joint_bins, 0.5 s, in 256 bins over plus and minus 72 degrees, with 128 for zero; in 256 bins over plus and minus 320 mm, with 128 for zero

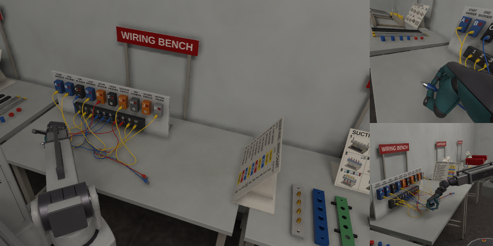R joints -60 80 78 19 -40 9, 319 625 55, -31 26 -91, 65 76 0, 0, tips 18 35 104, 19 60 104, 7 33 78, -8 30 71, -17 31 63. Torso joints 680. Base. Camera -210 -567 1047, 68 44 -58, 58 -81 6

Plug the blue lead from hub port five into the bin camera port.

127 137 115 93 125 179 1 128 130 127 128 126 127 128 128 125 128 128 126 128 128 126 128 128 128 128
